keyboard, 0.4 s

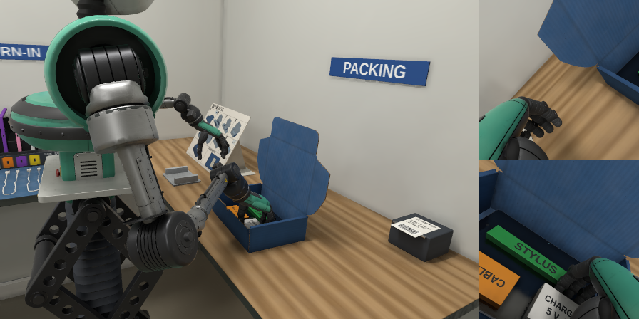R 61 495 918, -1 99 11, 91 -4 42, 48, tips 15 12 125, 21 75 125, 4 75 126, -13 73 122, -27 73 109. L -89 372 1221, 0 100 0, -97 0 -26, 73, tips 15 -3 125, 21 -91 125, 4 -91 126, -12 -91 122, -27 -93 108. Base. Camera 524, 1 30 95, 100 -4 0

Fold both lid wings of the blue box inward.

R> z11 thumb 0 -1 0 index 0 8 0 middle 0 7 0 ring 0 9 -1 little 0 14 0
